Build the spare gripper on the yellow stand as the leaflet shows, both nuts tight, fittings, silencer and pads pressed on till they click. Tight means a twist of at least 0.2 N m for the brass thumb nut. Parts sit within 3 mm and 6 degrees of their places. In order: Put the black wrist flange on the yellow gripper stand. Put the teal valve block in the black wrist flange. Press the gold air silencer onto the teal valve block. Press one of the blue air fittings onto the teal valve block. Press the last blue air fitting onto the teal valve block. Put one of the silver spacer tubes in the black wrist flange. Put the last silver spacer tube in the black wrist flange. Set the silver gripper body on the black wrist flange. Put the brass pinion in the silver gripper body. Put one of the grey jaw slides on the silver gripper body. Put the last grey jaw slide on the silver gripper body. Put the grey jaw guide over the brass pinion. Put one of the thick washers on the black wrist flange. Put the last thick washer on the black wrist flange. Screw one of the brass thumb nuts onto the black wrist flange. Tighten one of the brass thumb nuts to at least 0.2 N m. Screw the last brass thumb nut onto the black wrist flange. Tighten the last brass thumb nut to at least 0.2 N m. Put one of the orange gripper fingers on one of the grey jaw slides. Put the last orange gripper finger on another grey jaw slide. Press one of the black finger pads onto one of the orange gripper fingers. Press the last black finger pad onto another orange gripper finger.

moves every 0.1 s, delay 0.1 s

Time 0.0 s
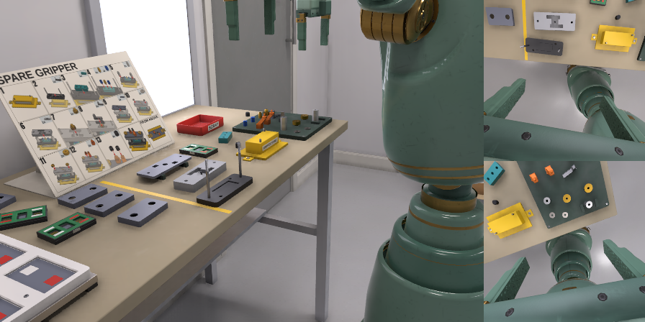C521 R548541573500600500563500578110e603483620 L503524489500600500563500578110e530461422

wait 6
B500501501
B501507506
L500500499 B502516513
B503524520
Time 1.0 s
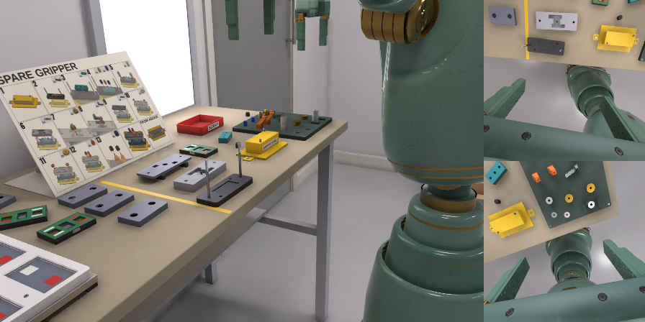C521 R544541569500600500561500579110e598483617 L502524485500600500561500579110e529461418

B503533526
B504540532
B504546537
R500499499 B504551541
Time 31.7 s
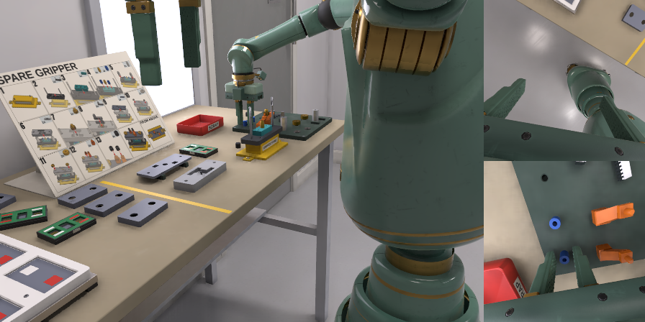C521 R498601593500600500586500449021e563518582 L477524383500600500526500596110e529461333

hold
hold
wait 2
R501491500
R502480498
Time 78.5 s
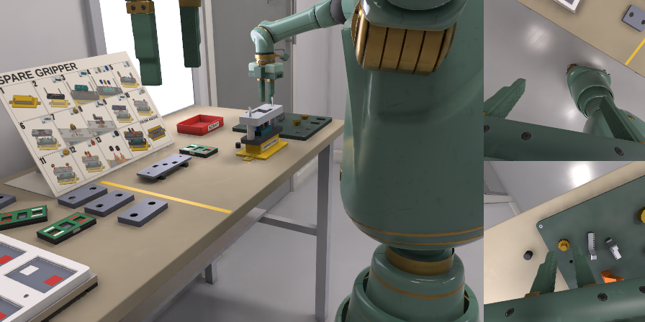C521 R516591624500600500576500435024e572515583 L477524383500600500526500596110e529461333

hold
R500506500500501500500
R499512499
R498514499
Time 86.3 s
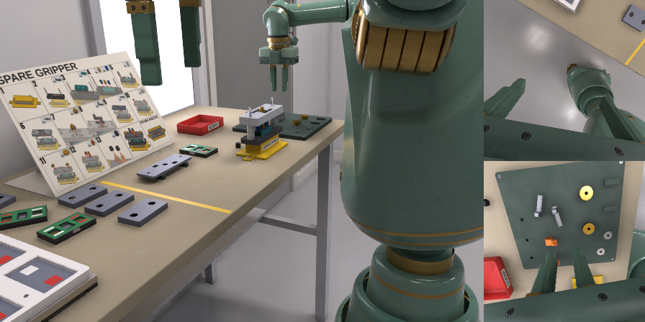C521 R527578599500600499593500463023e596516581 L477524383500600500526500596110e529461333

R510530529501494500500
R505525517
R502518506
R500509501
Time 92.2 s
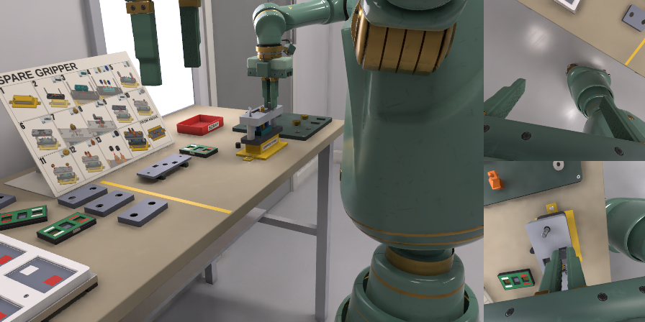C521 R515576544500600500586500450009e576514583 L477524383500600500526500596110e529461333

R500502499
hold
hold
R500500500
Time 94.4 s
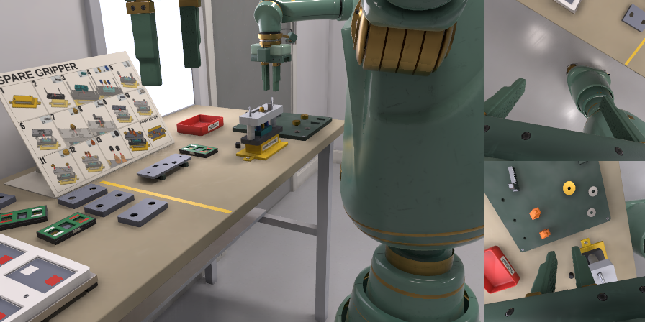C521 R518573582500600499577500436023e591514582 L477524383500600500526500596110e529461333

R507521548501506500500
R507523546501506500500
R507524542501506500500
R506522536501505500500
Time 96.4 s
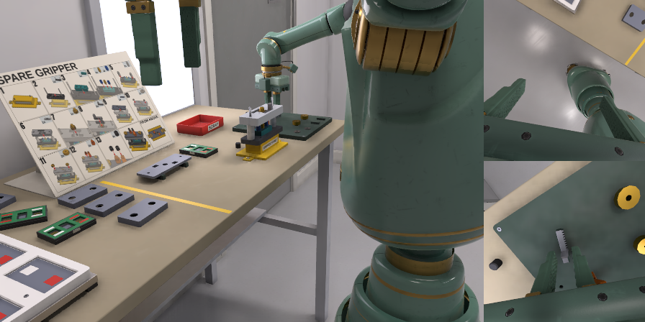C521 R520599612500600500568500427018e582518583 L477524383500600500526500596110e529461333

R500500500
hold
R501500500
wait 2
R500491499
R499481496
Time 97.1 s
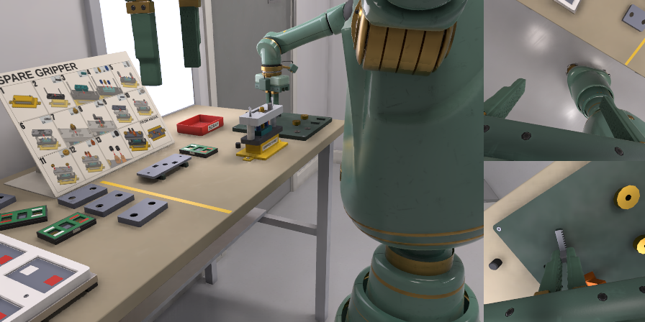C521 R521598612500600500568500427009e582518583 L477524383500600500526500596110e529461333

R497469488500498500500
R495461478500497500500
R493463468500496500500
R491469462500495500500
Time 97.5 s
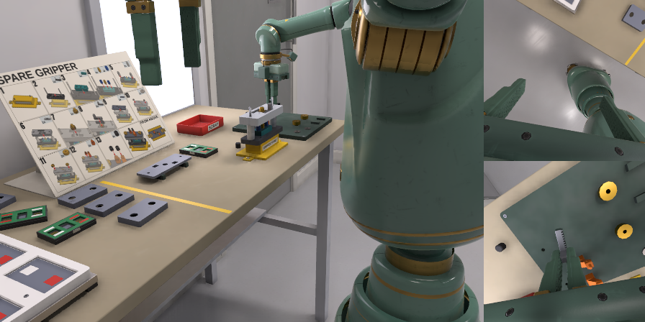C521 R519584605500600501570501429009e588515582 L477524383500600500526500596110e529461333

R488474459499495499500
R487478457499495499500
R487481454499495500500
R487483452499495500500
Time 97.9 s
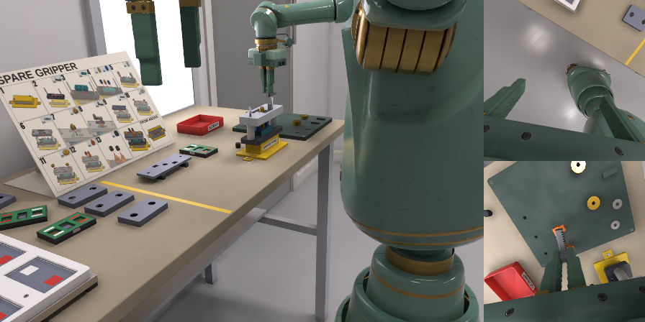C521 R514574586500600501575501434009e587514582 L477524383500600500526500596110e529461333

R488486452500495500500
R488488452500495500500
R487490451499495500500e477495502
R487492451499495500500
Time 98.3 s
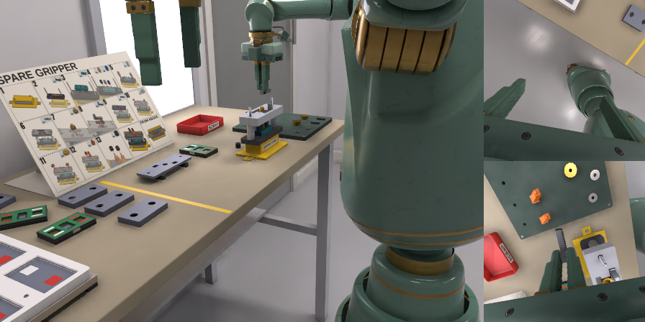C521 R510568565500600501580501440009e579513583 L477524383500600500526500596110e529461333

R487495453499494500500
R488499456499494500500
R491502462499495500500
R493504470499496500500
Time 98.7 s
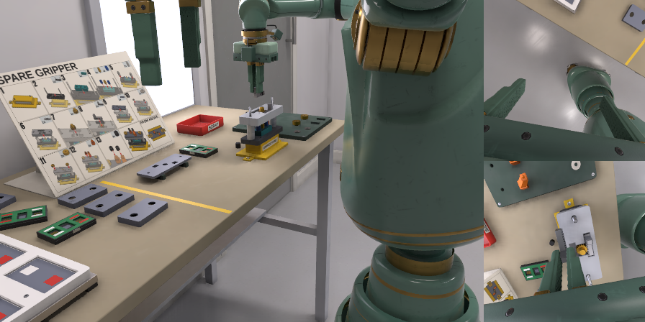C521 R505566546500600501585501447009e566512582 L477524383500600500526500596110e529461333

R495507482
R497509492
R499510498
R500509500
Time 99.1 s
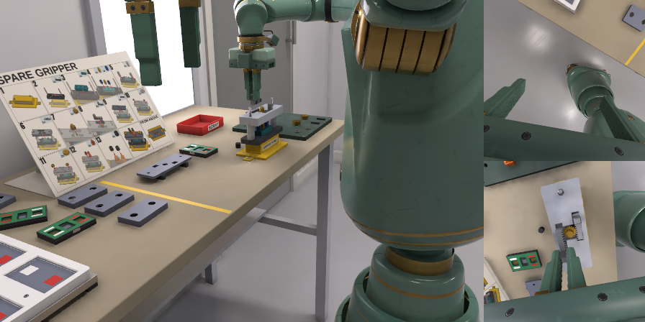C521 R503569539500600500586500449009e562514581 L477524383500600500526500596110e529461333

R500505500
hold
hold
R501500500
R501501500
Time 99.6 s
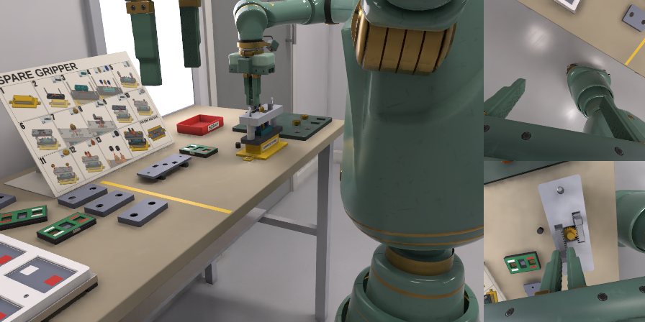C521 R503572539500600500586500449009e562515581 L477524383500600500526500596110e529461333

R501502500
R500502500
R500502500
R501503499
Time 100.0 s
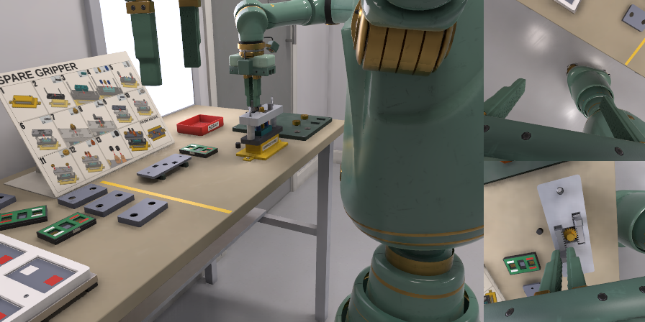C521 R503573539500600500586500449009e562515581 L477524383500600500526500596110e529461333

R501503499
R500503500
R500504501
R501506501
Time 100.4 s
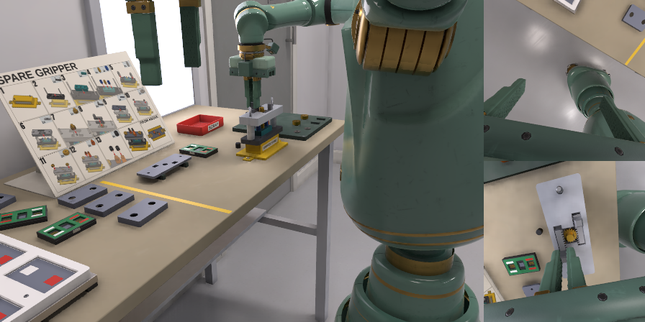C521 R503574539500600500586500449009e562515581 L477524383500600500526500596110e529461333

R500500500
R500500501
hold
hold
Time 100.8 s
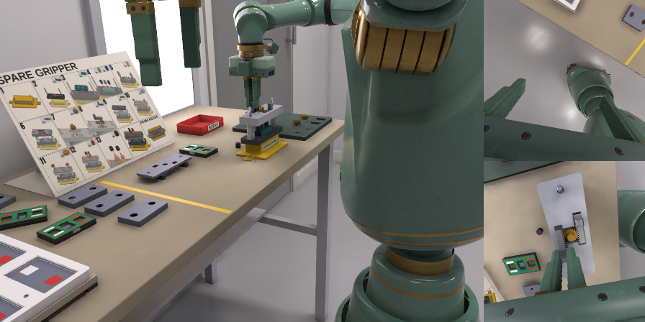C521 R503574539500600500586500449009e562515581 L477524383500600500526500596110e529461333

hold
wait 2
R501499500
R501498501
R501498501
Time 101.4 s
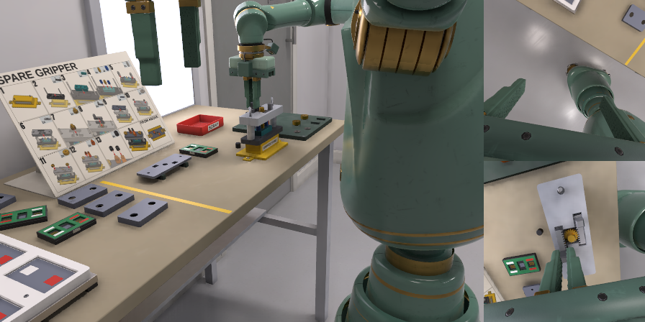C521 R503574539500600500586500449009e562515581 L477524383500600500526500596110e529461333

hold
R500500499
R500502499
R500504499
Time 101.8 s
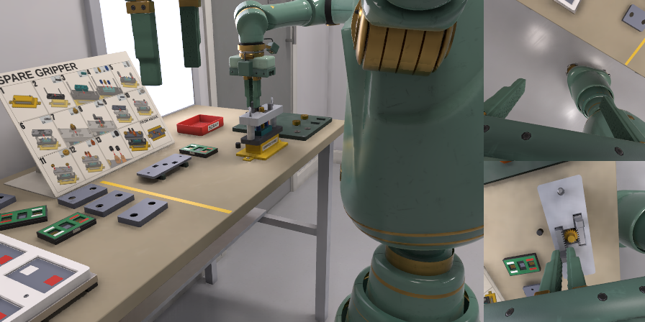C521 R503574539500600500586500449009e562515581 L477524383500600500526500596110e529461333

R500504499
R500504500
R500504500
R501503500
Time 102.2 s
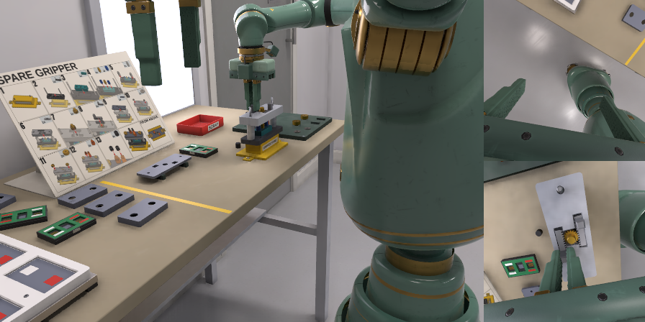C521 R503576539500600500586500449009e562516581 L477524383500600500526500596110e529461333

hold
hold
R500500500500499500515
R500500500500499500506
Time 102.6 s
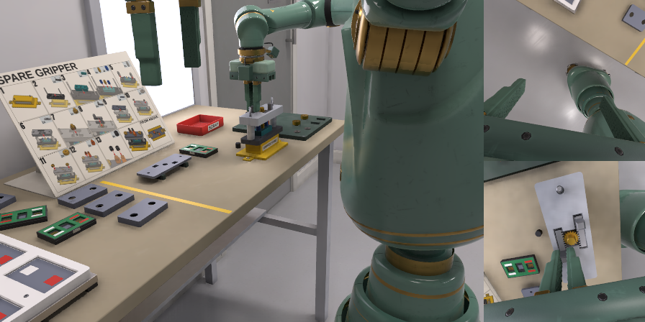C521 R503576539500600500586500449014e562516581 L477524383500600500526500596110e529461333

hold
hold
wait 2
R501491499
R500481498
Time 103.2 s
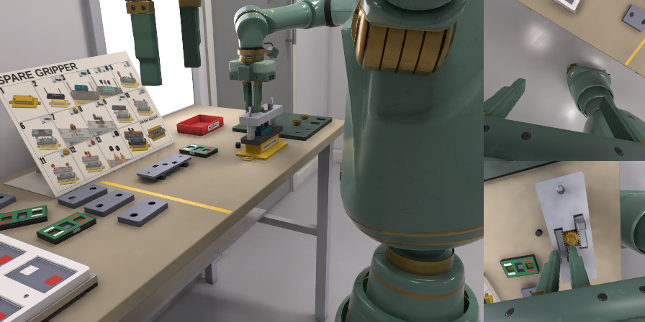C521 R503576539500600500587500450015e562516581 L477524383500600500526500596110e529461333

R494475495
R485475491
R470483485
R457493480
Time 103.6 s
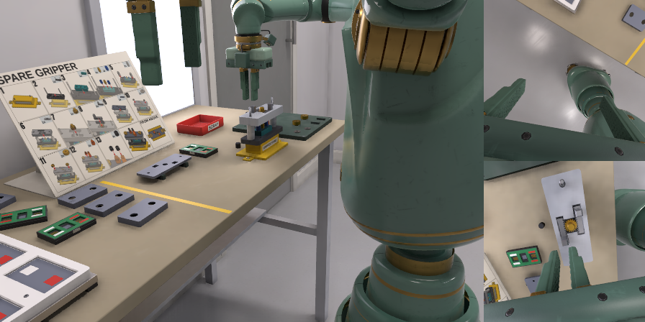C521 R498566536499600500587500450015e553512579 L477524383500600500526500596110e529461333

R453502478
R454508478500501500540
R455513479500501500540
R455517480500500501540
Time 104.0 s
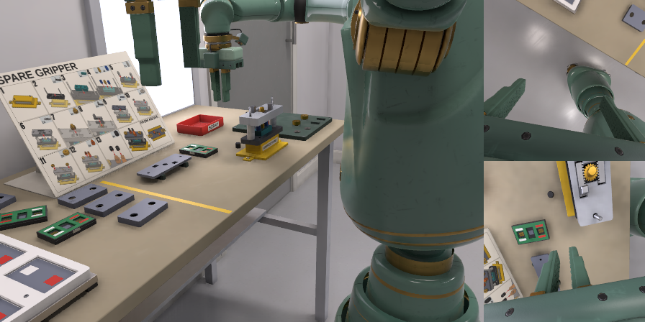C521 R478567526501600500586499449045e533513569 L477524383500600500526500596110e529461333

R456520480500500501519
R458522480
R459526481
R462531482
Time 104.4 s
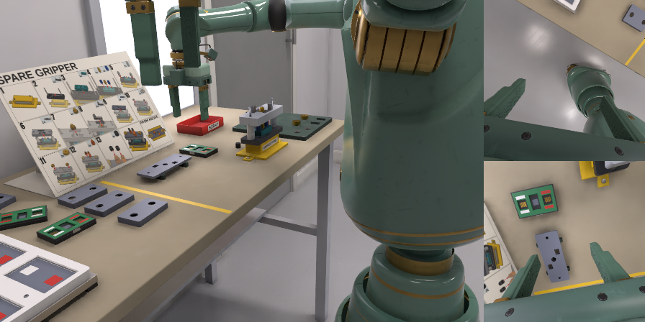C521 R459576516501600500586499449074e517518555 L477524383500600500526500596110e529461333

R470533486
R479533491
R489528496
R495520498
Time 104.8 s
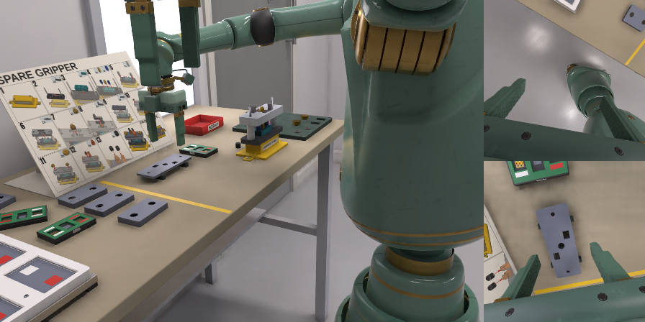C521 R448589511501600500586499449074e511524545 L477524383500600500526500596110e529461333

R499510499
R501504500
hold
hold
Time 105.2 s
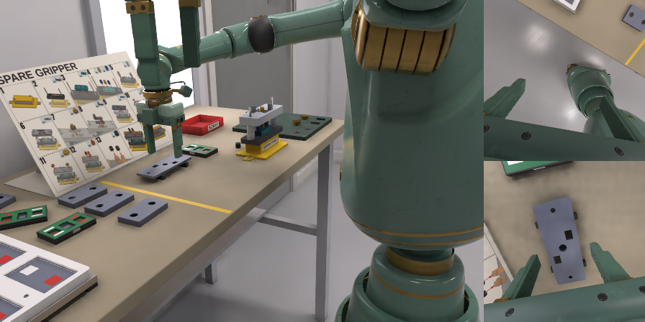C521 R447594510501600500586499449074e511527543 L477524383500600500526500596110e529461333

R499505500
R498511501
R499513501
R501512501
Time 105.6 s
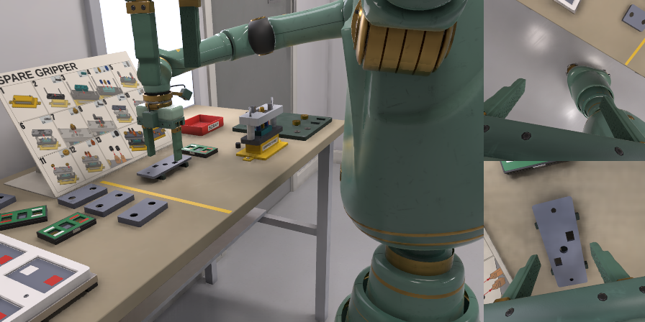C521 R446597510500600500586500449074e510530542 L477524383500600500526500596110e529461333

R501509500
R500506499
R500503499
hold
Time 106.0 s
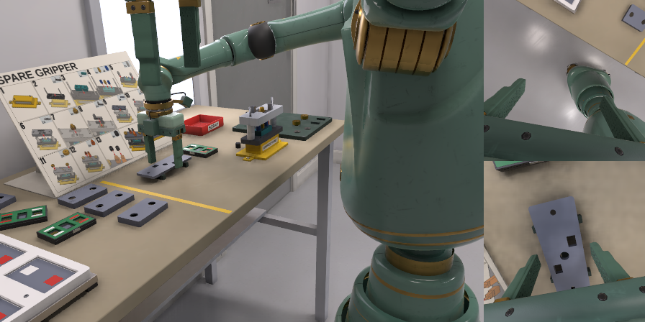C521 R447601510500600500586500449074e510531541 L477524383500600500526500596110e529461333

hold
R501499500501500500473
hold
hold
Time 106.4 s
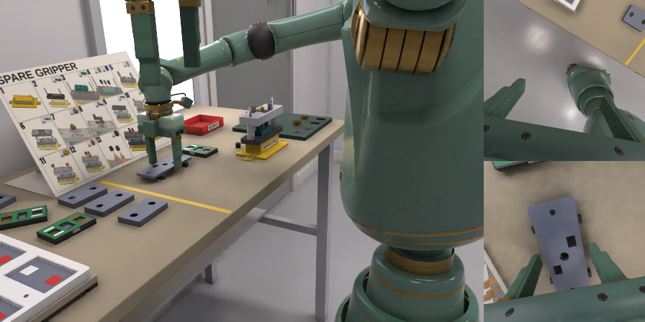C521 R447601510500600501586500449056e510531541 L477524383500600500526500596110e529461333

R500500500
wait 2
R501491501
R503482502
R510471505
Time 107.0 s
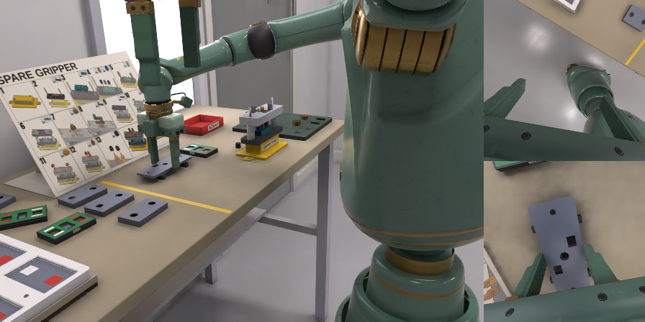C521 R447599510500600501586500449056e511529542 L477524383500600500526500596110e529461333

R519465509
R527464514
R533467517
R538470517
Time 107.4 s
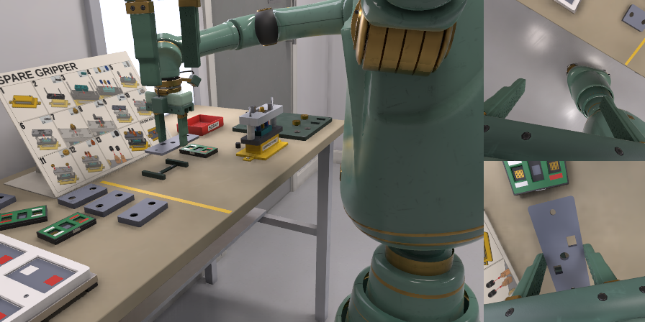C521 R456585515499600501586501449056e518520556 L477524383500600500526500596110e529461333

R541471518
R542472521
R542472523
R542475521
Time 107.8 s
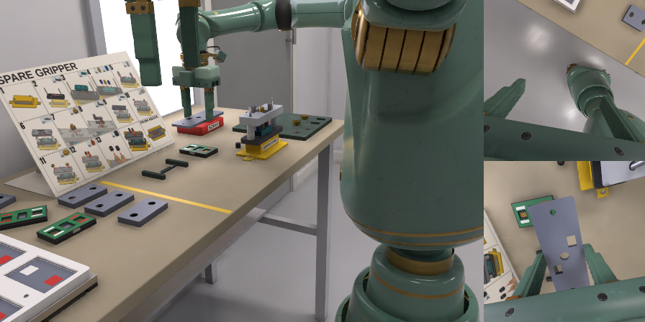C521 R473572525499600501586501449056e533514569 L477524383500600500526500596110e529461333

R543479519
R544483519
R544486519
R543489519
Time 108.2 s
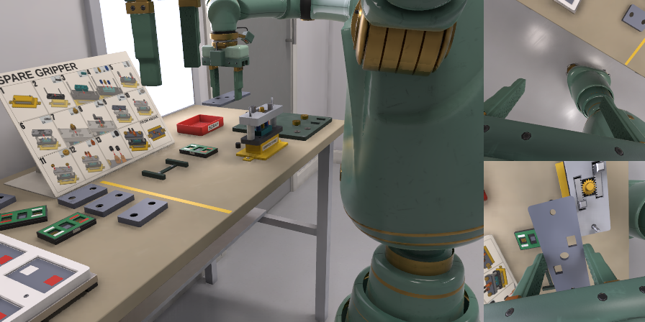C521 R491564534500600501586501449056e552510578 L477524383500600500526500596110e529461333

R540492517
R532500513
R524507510
R513510506
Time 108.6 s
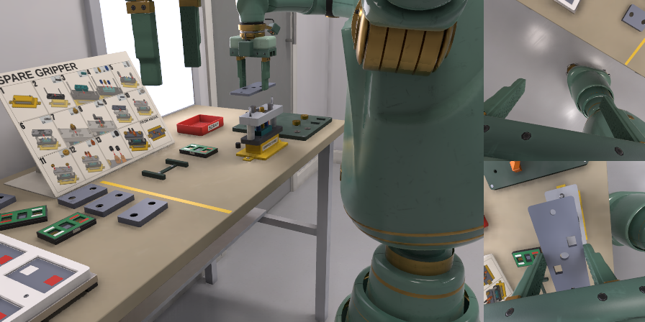C521 R507563541500600501586500449056e567511582 L477524383500600500526500596110e529461333

R505510502
R502510500
R501508499
R500504499
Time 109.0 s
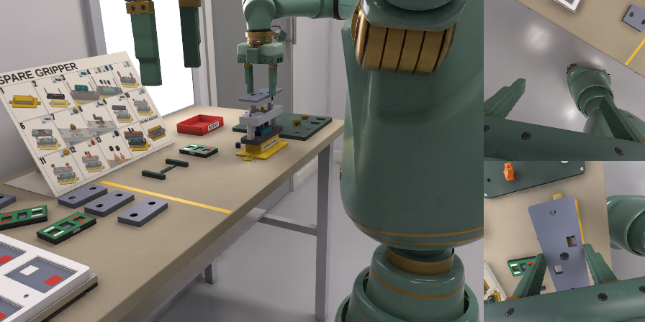C521 R509567542501600501586500449056e569512582 L477524383500600500526500596110e529461333

hold
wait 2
R501500500
R501501500
R501502500
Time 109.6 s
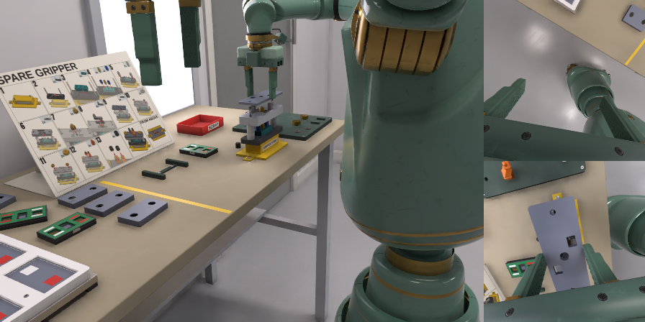C521 R509568542500600501586500449056e569513582 L477524383500600500526500596110e529461333

R501503499
R501503499
R500502499
R500502500
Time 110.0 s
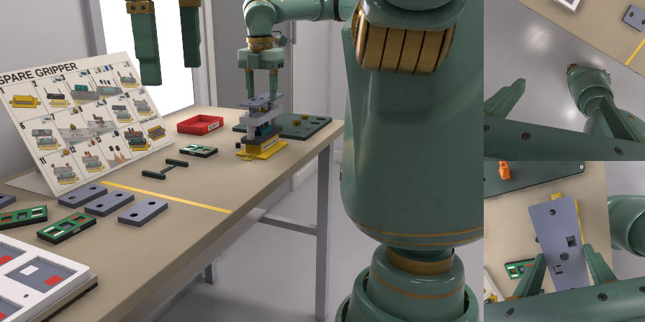C521 R509570542500600501586500449056e569513582 L477524383500600500526500596110e529461333

R500503500
R501504500
R501504499
R500504500
